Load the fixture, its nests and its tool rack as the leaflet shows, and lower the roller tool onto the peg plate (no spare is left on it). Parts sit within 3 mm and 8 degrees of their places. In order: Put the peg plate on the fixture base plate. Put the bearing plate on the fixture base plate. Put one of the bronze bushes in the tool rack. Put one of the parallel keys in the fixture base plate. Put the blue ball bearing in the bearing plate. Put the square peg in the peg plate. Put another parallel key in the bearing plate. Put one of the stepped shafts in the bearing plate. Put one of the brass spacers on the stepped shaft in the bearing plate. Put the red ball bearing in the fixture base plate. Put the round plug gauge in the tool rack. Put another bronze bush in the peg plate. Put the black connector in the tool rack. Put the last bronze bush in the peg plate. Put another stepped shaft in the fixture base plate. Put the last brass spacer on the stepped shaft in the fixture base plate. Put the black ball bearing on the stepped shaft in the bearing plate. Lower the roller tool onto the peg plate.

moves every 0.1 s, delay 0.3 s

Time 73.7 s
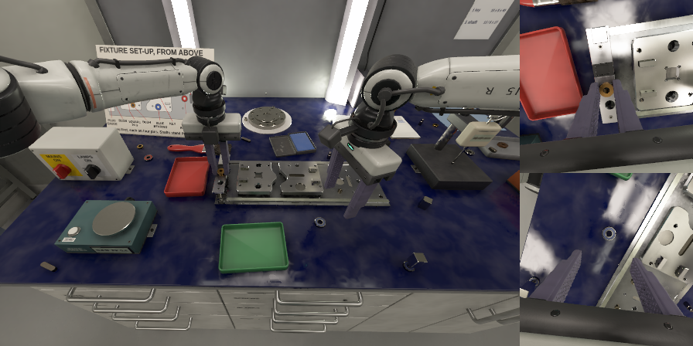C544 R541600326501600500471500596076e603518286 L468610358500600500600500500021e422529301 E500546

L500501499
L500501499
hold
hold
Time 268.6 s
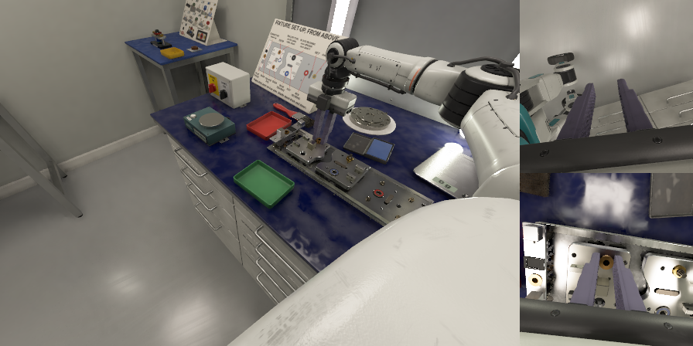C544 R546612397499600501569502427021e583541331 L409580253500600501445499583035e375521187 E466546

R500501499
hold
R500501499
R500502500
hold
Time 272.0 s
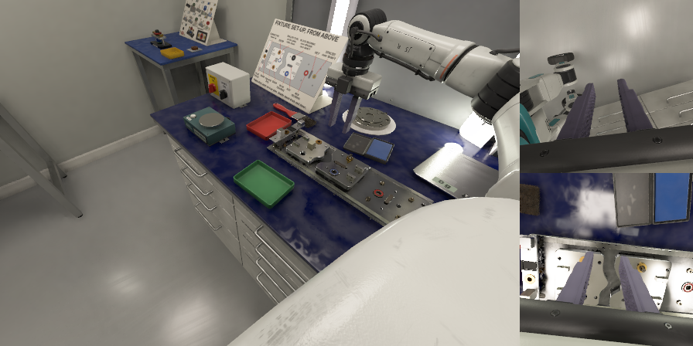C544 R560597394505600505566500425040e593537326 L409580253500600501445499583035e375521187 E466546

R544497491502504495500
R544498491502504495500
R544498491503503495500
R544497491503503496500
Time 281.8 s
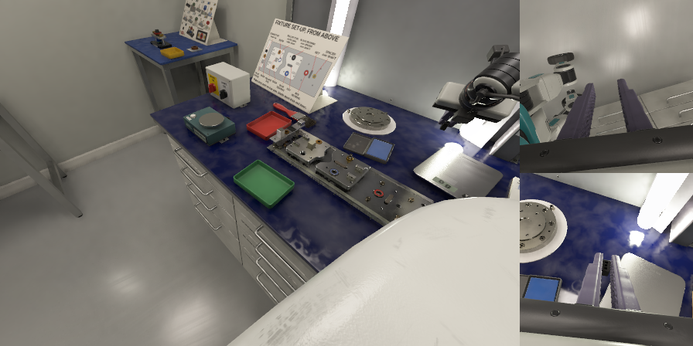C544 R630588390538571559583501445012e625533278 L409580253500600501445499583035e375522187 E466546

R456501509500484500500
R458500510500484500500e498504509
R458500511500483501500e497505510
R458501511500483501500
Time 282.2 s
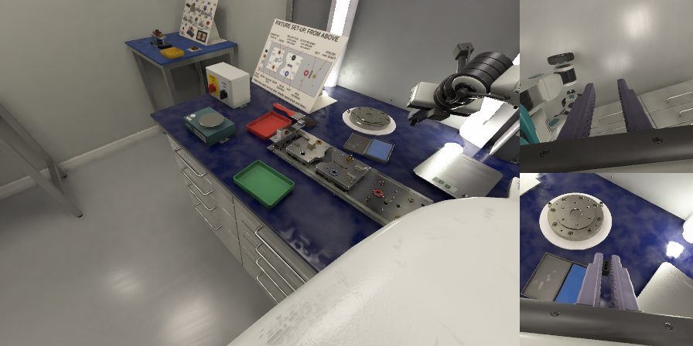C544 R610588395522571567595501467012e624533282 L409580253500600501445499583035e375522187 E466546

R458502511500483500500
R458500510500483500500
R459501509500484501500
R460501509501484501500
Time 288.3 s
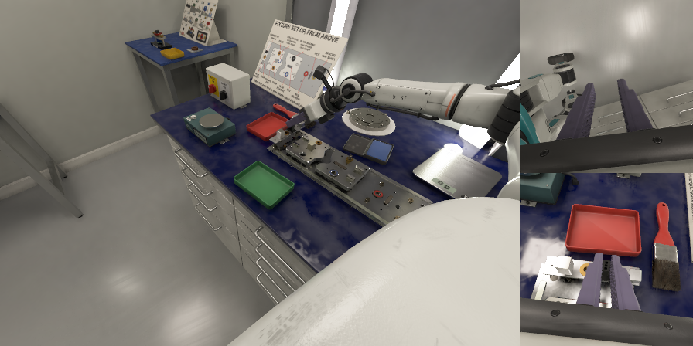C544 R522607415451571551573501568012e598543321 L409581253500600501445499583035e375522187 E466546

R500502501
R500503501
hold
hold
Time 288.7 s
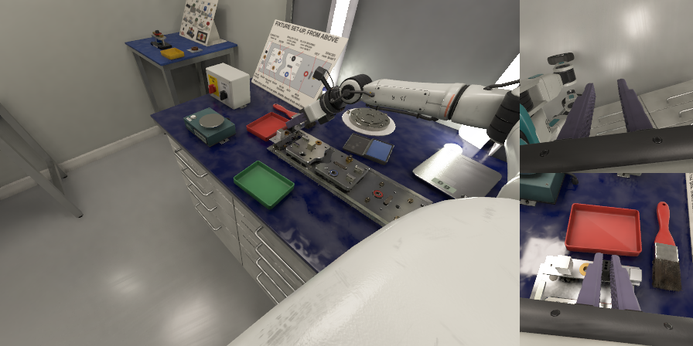C544 R522607415451571551573501568012e598543322 L409581253500600501445499583035e375522187 E466546

R500503500
hold
hold
hold
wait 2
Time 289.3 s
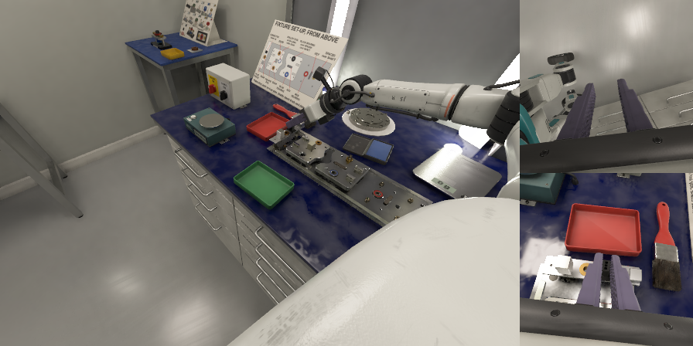C544 R522607415451570551573501568012e598543322 L409581253500600501445499583035e375523187 E466546

R500504500
hold
R500505500
hold
R501506500
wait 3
R500505501499500499514
hold
R500504501
R500503502
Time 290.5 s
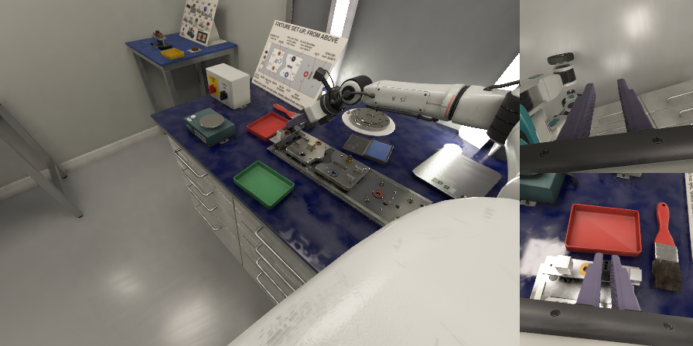C544 R522607416451570551573501568012e598543322 L409581254500600501445499583035e375523187 E466546

R500502502
R499499501
hold
hold
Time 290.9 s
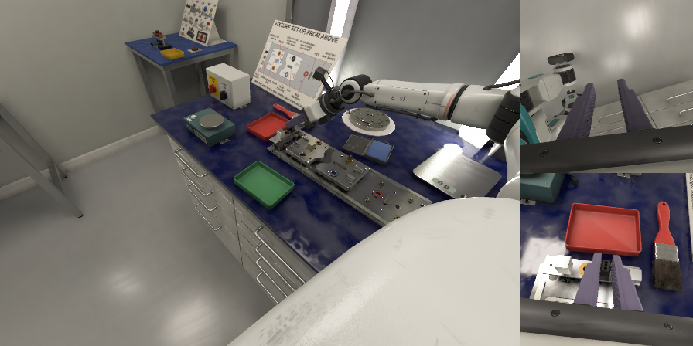C544 R522608416451571551573501568026e598543322 L409581253500600501445499583035e375523187 E466546

hold
hold
hold
R500494499500500500512
R501487498
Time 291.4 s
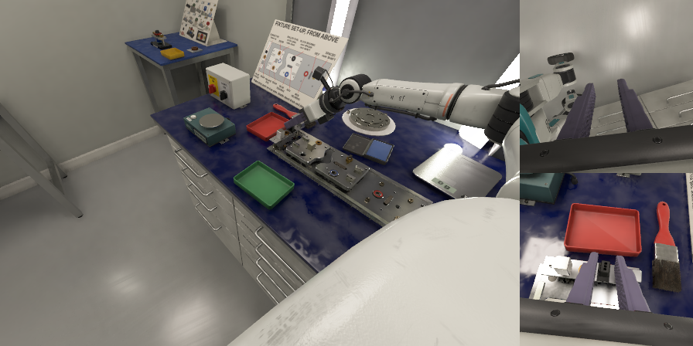C544 R522608416451571551573501568026e598543322 L409581253500600501445499583035e375522187 E466546

R502479498
R504473498
R512469496500503500500
R522469494500507500500
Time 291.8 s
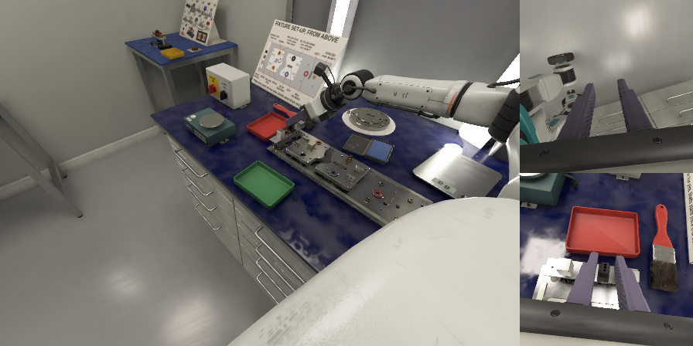C544 R522604415451571551573501568026e598543321 L409581253500600501445499583035e375522187 E466546

R532480492500511500500
R539492492500515500500
R543498493500516500500
R545498493500516500500
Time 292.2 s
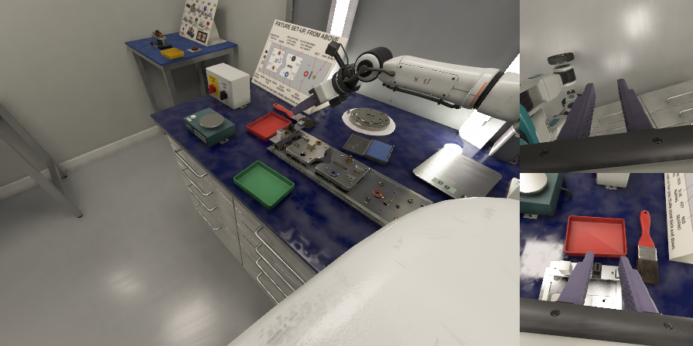C544 R529591413455571555578501563038e603540317 L409581253500600501445499583035e375522187 E466546

R545499492500516500500e517499477
R545499491500516500500e515500477
R545499490500516500500e514499477
R546499489500517500500e513497478
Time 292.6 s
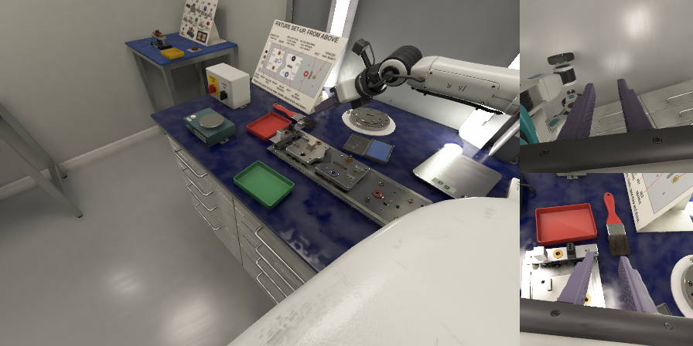C544 R549589410470571564591501542038e612537307 L409580253500600501445499583035e375522187 E466546

R544501489500517500500e511498479
R542502489500516500500
R543500489500516500500
R545497488500516500500
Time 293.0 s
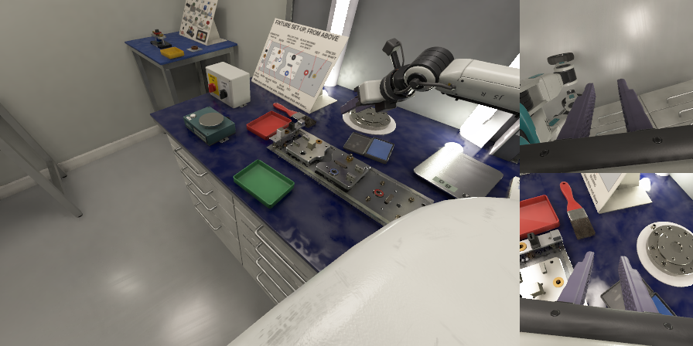C544 R569588406487570570598501518038e618536297 L409579253500600501445499583035e375522187 E466546

R546499488500516499500
R547502488500517499500
R546503488500517500500e504501487
R544501488500516500500e504502487
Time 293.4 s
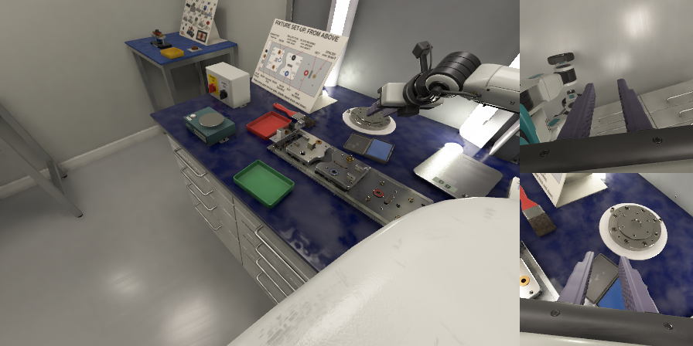C544 R589587401504570571600501493038e622534288 L409580253500600501445499583035e375522187 E466546

R544499487500516500500e503501489
R544500487500517500500
R543500487500516499500
R539500488500514499500
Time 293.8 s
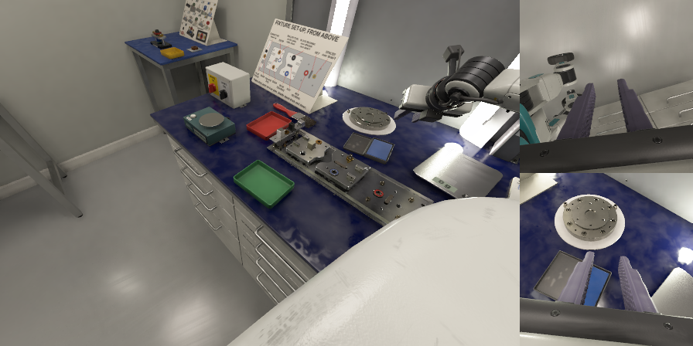C544 R609588395522570568595501468038e624535282 L409580253500600501445499583035e375522187 E466546

R524500493500509500500
R508500498
hold
hold
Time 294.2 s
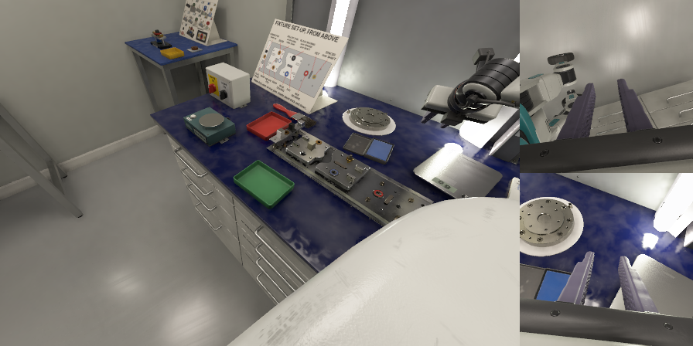C544 R626589390537570562585501448038e625534278 L409580253500600501445499583035e375522187 E466546

R518502493500506499500
R537504486501511499500
R545504483501513499500e502501489
R544504482500512499500e502502490
R542505483500512499500e501501493
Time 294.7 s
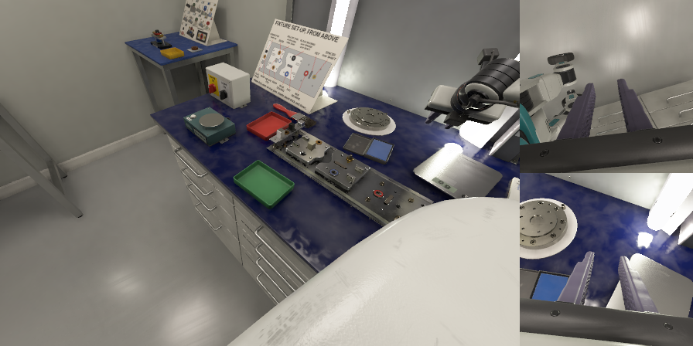C544 R630589389540569560583501444038e625534277 L409580253500600501445499583035e375522187 E466546

R542506483501512499500e501500493
R542507481501511499500e501501493
R542506481501511499500e501500494
R542507482500511498500e500501498
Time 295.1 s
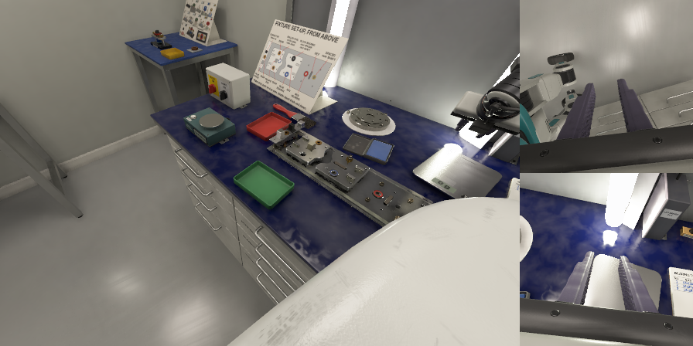C544 R650591382551568552571500430038e626534273 L409580253500600501445499583035e375522187 E466546

R542506483501511498500e500502500
R541506482501511499500
R541506481501511499500
R540507482500511498500
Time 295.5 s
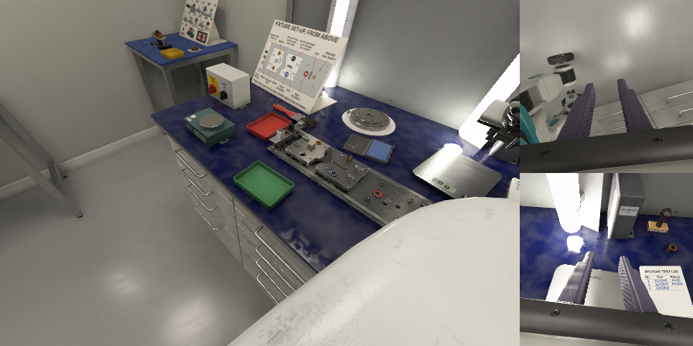C544 R668594374561567543558500418038e626534271 L409580253500600501445499583035e375522187 E466546

R539507484500511498500
R540507484501511499500
R541507483501511499500
R540510483501510499500e497509516 Le499500500
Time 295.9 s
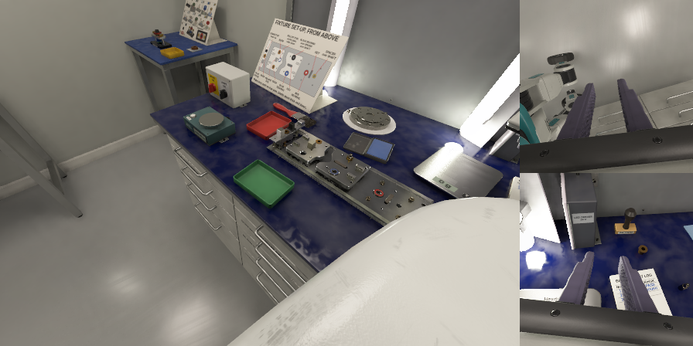C544 R687596366568565533543500410038e626534272 L409579253500600501445499583035e375522187 E466546

R538514485500509499500e496512520
R529519492500506499500 Le500498500
R519522499
R511519502e494511517
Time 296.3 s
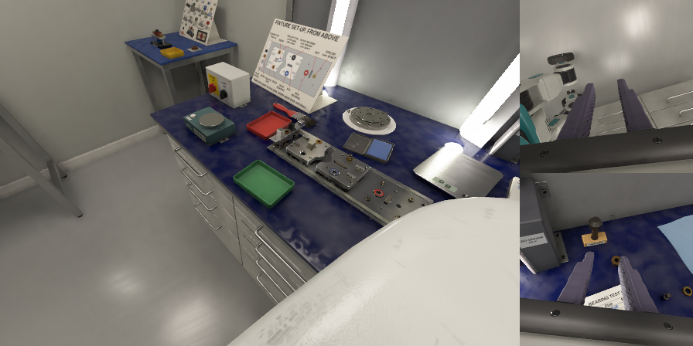C544 R705600358574564522528501404038e625537278 L409580253500600501445499583035e375523187 E466546

R507514502
R503507501
R501502501
hold
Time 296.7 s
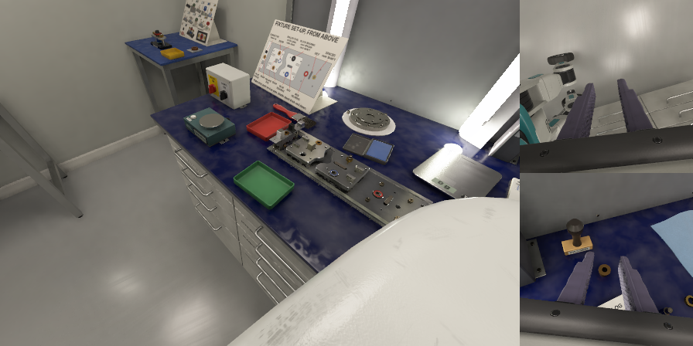C544 R715610357575563518523501403038e622542288 L409581253500600501445499583035e375523187 E466546

hold
R500501500
R501502500
R502503501
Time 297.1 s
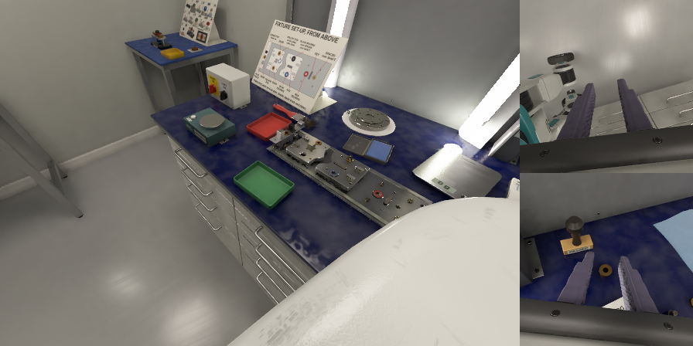C544 R716612357575563518523501403038e621544290 L409581253500600501445499583035e375523187 E466546

R502504501
R502505500
R502506500
R502507500
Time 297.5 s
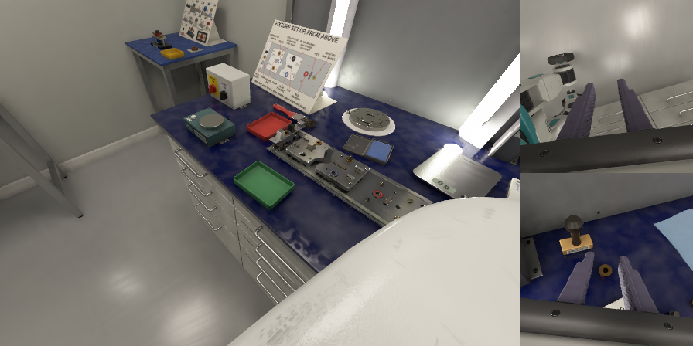C544 R717613357575563518523501403038e621544291 L409581253500600501445499583035e375523187 E466546

R501508500
R501506500
R500505501
R500504501
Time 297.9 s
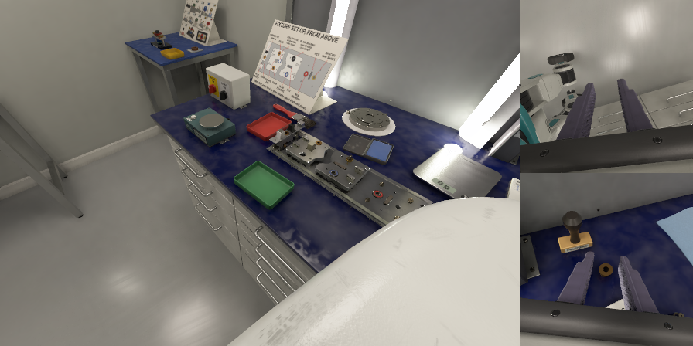C544 R717615357575563518523501403038e620546293 L409581253500600501445499583035e375523187 E466546

R500503500
hold
hold
R500500500
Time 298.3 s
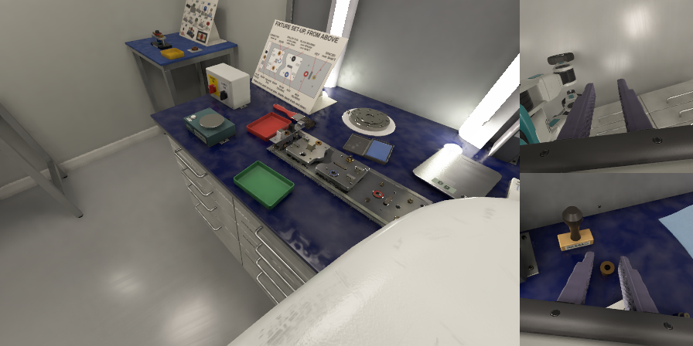C544 R718618358575563518523501403038e619548294 L409581253500600501445499583035e375523187 E466546

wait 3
R500501500
hold
R500501499
hold
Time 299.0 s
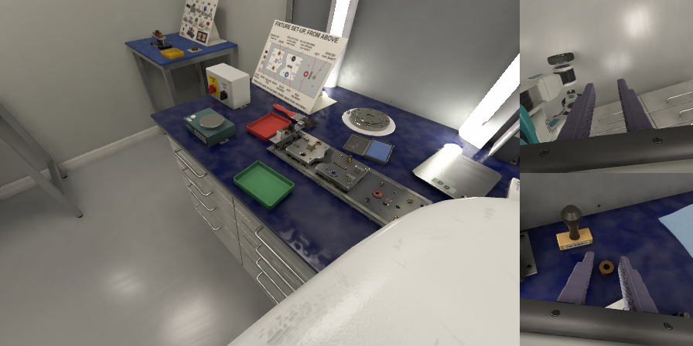C544 R718618357575563518523501403038e619549294 L409581253500600501445499583035e375523187 E466546

hold
hold
R500500500500500500495
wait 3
R500500500500500500495
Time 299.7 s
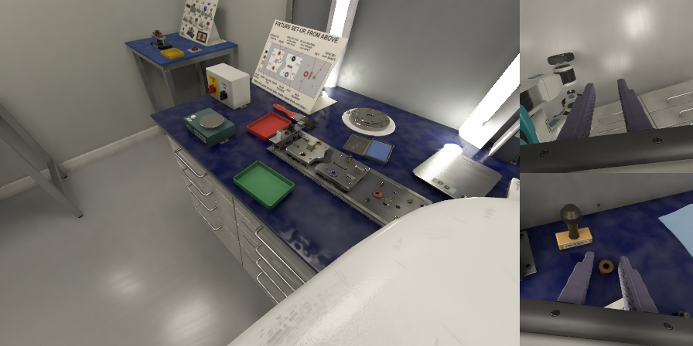C544 R718618357575563518523501403038e619549294 L409581253500600501445499583035e375523187 E466546

hold
R500500500500500500495
hold
R500500500500500500495
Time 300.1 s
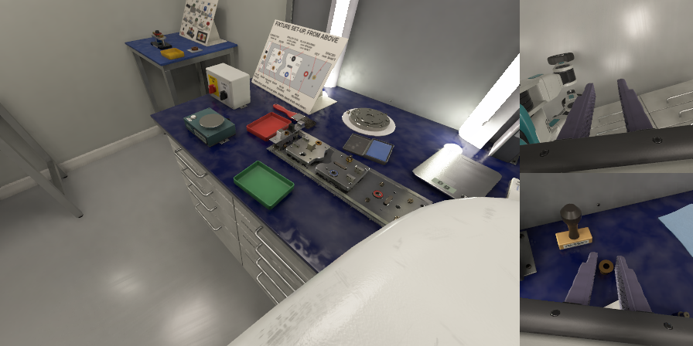C544 R718618357575563518523501403028e619549293 L409581253500600501445499583035e375523187 E466546

hold
R500501500500500500495
hold
hold
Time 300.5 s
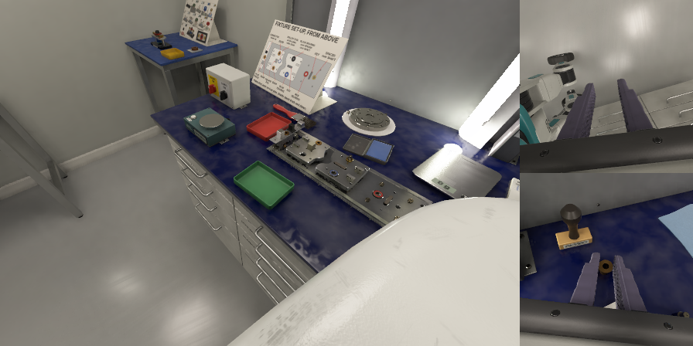C544 R718618357575563518523500403021e619549294 L409581253500600501445499583035e375523187 E466546

hold
R499495500e503499494
R498488500
R496480498
R493475498
R486470498
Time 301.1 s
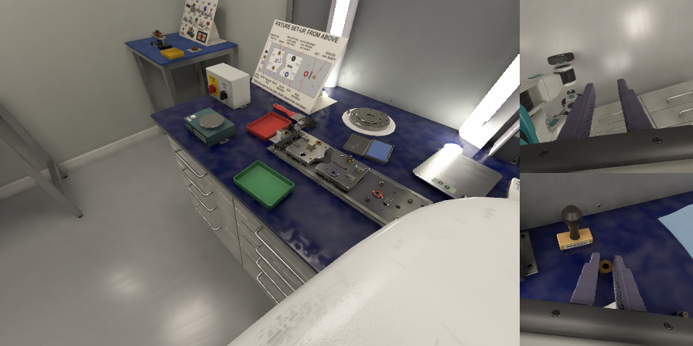C544 R717617357575564518523501403021e619549292 L409581253500600500445499583035e375523187 E466546

R478467500e509487472
R470470503500498500500e507491472
R464479508500495500500
R462489512500494500500
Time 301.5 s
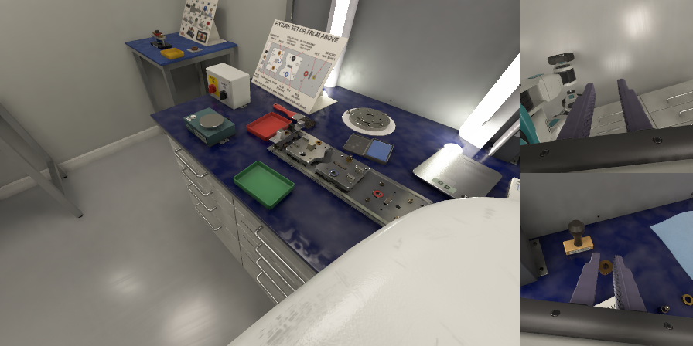C544 R712605356575564518523501403021e623543284 L409580253500600500445499583035e375523187 E466546

R460496515500494500500
R458498517500494500500
R457497517500493501500e500500497
R457495515500493501500e501501497
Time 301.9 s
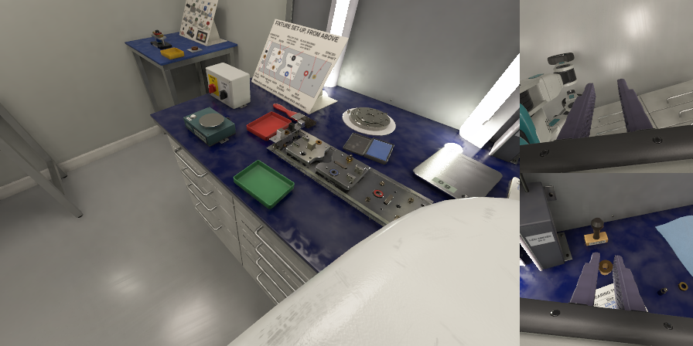C544 R697596360574563524530501405021e626539274 L409580253500600501445499583035e375522187 E466546

R457494514500493500500e500500499
R457494515500493500500
R458493517500493501500
R458494517500494501500
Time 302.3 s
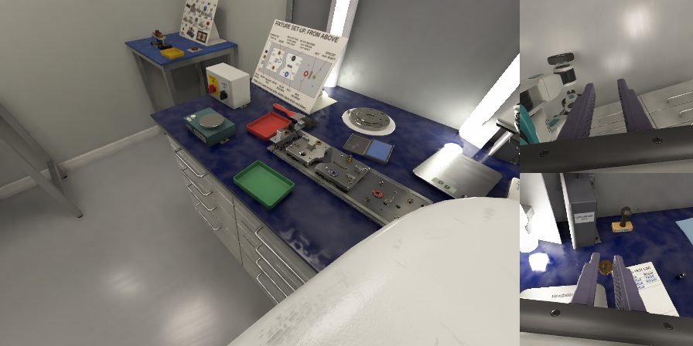C544 R678594367571563531540501408021e626538272 L409580253500600500445499583035e375522187 E466546

R458495516500494500500
R458496514499493500500
R457496514500493501500e498503511
R456497512500494501500e497504512
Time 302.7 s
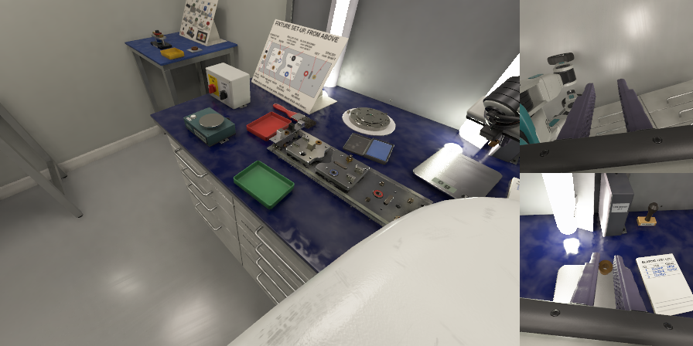C544 R659591373567563538549501413021e626537274 L409580253500600501445499583035e375523187 E466546

R456497511500494500500e497502514
R457497509500494500500
R457498508500494500500
R456499506500495500500
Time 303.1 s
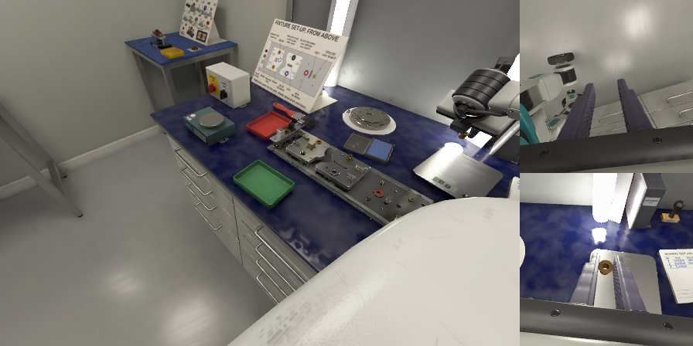C544 R639589379563564545557501418021e625537279 L409580253500600501445499583035e375522187 E466546

R456500505500495500500
R456500504499495500500
R455500504499496500500
R455501503500496500500
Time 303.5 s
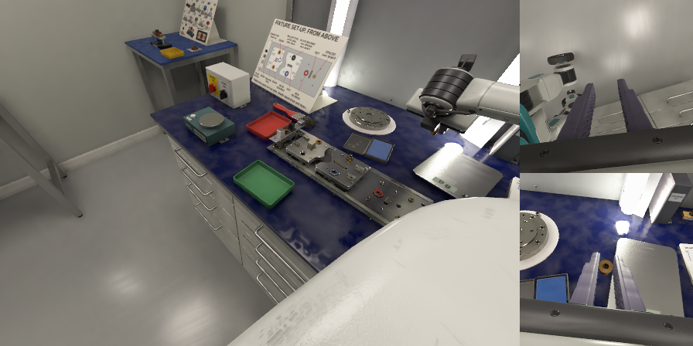C544 R622588382560563550563501423021e623537286 L409580253500600501445499583035e375522187 E466546

R455503501500496500500
R455504500500495501500
R455504500500495501500
R454504499500496500500
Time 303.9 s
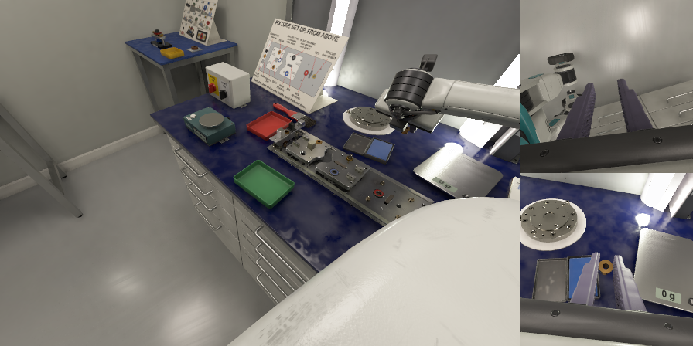C544 R600588383556563554569501428021e619537296 L409580253500600501445499583035e375522187 E466546

R453504499500496500500
R454503499500496500500
R456501499499496500500e475499528
R455501499499496500500e472498528
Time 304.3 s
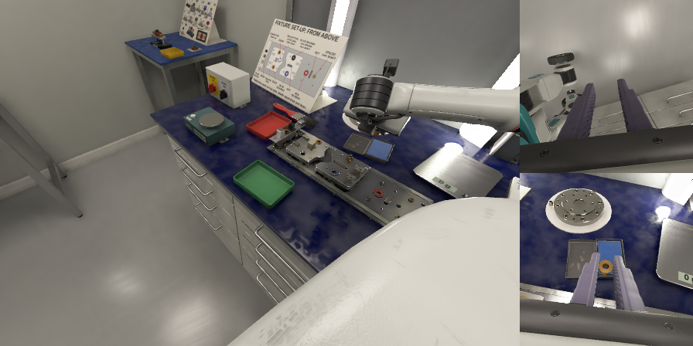C544 R579590382552563558574501433021e612538308 L409580253500600501445499583035e375522187 E466546

R454502499500495500500e470500526
R454503500500495500500
R455503502500496501500
R457506503500496501500
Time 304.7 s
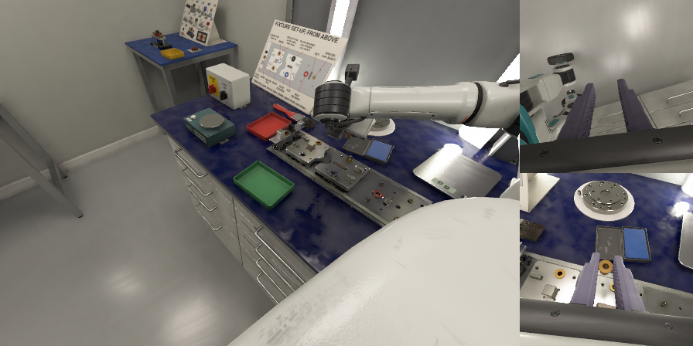C544 R559592382548564560578501437021e600539320 L409581253500600501445499583035e375523187 E466546

R460510504500496500500
R470516504500497500500
R480521503
R488519503
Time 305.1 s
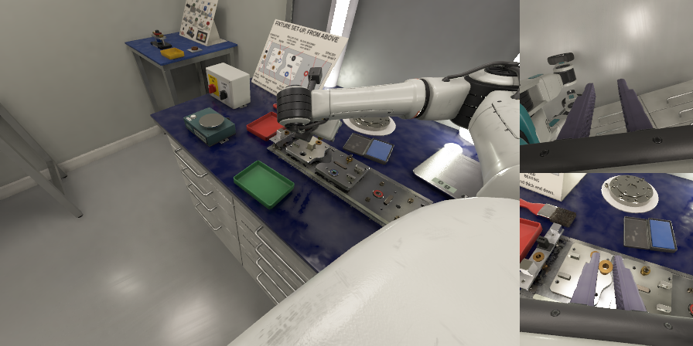C544 R540594382544564563582501442021e585540330 L409580253500600501445499583035e375523187 E466546

R493513503
R497507502
R499502500
hold
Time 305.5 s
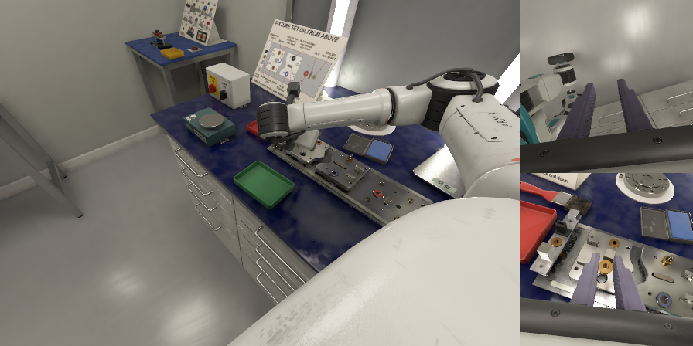C544 R531601384543564564583501444021e576544334 L409580253500600501445499583035e375523187 E466546

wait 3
R501501500
R500503500
R500504500
R500505500e498498501
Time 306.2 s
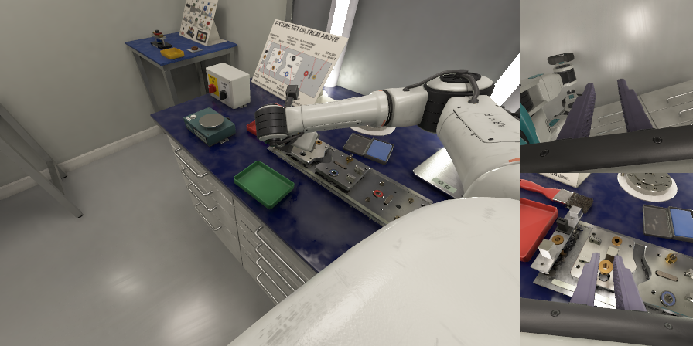C544 R531602384543564564583501444021e575545334 L409580253500600501445499583035e375523187 E466546

R501506500
R501506500
R501507500
R501507501
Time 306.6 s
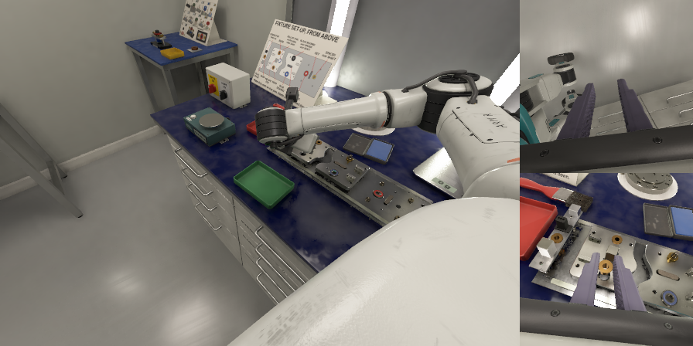C544 R531604384543564564583501444021e575544334 L409580253500600501445499583035e375523187 E466546

R501505501
R501504500
hold
R500501500
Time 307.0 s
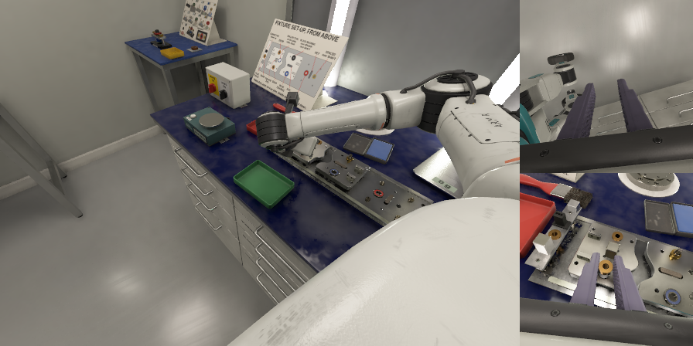C544 R531607384543564564583501444021e575545334 L409580253500600501445499583035e375522187 E466546

hold
hold
hold
R500501499
hold
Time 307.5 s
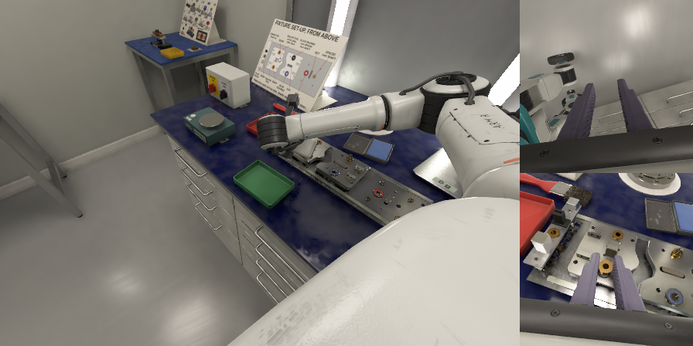C544 R532608384543564564583501444021e575545334 L409580253500600501445499583035e375522187 E466546

R500502499
R501502500
R500503500
R500503501
R500503501
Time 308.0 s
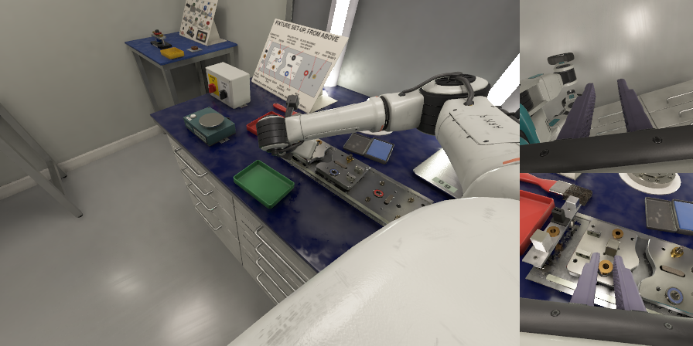C544 R532608384543564564583501444021e575546334 L409580253500600501445499583035e375522187 E466546

R500503501
R499502500
R499502500
hold
